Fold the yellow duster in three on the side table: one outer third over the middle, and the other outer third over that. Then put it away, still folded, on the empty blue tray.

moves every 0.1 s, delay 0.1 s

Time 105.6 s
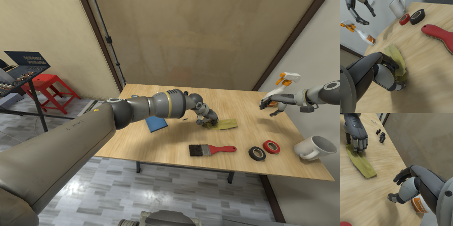C549 R614596341501600500457500590034t512517604i518563605m504562606r490563602l477565592e624508258 L554626342504600501401504488038t513486604i518435606m504435605r489434602l476433592e461563308

hold
Lt500496500i500504500m500503500r500503500l500502500
Lt500495500i500506500m500505500r500505500l500504500
Li500506500r500505500
Li500506500m500505500r500505500l501504500
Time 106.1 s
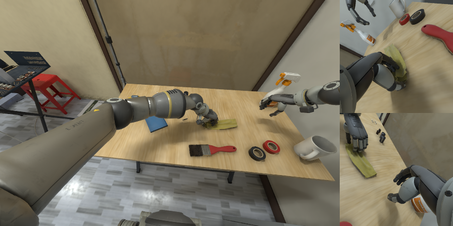C549 R614596341501600500457500590034t512517604i518563605m504562606r490563602l477565592e624508258 L554626342504600501401504488034t512486605i518439606m504439605r489439602l476436592e461563308

Lt500495500i500507499m500504500r500505500l501504500
Lt500495500i500507500m500504501r500505500l500504500
Lt500494500i500506500m500504501r500505500l500504500
Lt500494500i500506500m500504500r500505500l500505500
Lt500494500i500507500m500505500r500505500l500505500
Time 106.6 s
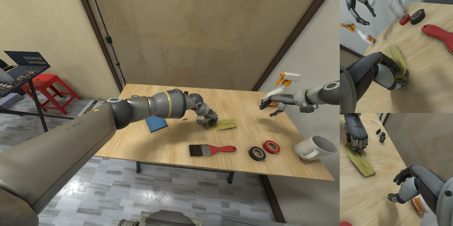C549 R614596341501600500457500590034t512517604i518563605m504562606r490563602l477565592e624508258 L554626342504600501401505488023t512481605i518447606m503445605r489446602l477443592e461563308

Lt500494500i500507499m500505500r500505500l500506500
Lt500493499i500508499m500505500r500505500l500506500
Lt500494499i500508499m500505500r500505500l500506500
Lt500494500m500504501r500505500l500506500
Li500506499m500504500r500505500l500506500
